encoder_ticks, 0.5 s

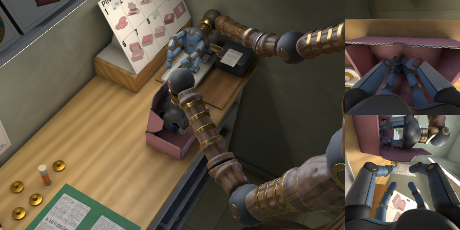R joints 27 37 -9 40 86 -110 -67, 716 -235 951, -2 100 -7, 61 7 79, 56, tips 0 -38 179, 38 0 179, 0 38 179, -38 0 179. L joints -17 17 -14 91 9 -100 -10, 602 -71 823, 6 -14 -99, -72 68 -14, 0, tips 0 8 180, 9 -2 181, 0 -11 179, -9 -1 180. Torso joints 459. Base. Camera 171 737 1983, 32 -56 -77, -85 -53 4
2352,2471,1947,2506,3030,791,1282,56,0,-38,179,38,0,179,0,38,179,-38,0,179,1852,2237,1887,3088,2151,912,1933,0,0,8,180,9,-2,181,0,-11,179,-9,-1,180,459,0,0,2048

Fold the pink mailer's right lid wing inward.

2341,2445,1951,2551,3035,802,1297,57,0,-38,179,38,0,179,0,38,178,-37,0,179,1853,2234,1888,3074,2153,925,1929,0,0,-17,163,-28,0,153,0,23,154,27,0,153,458,0,0,2048
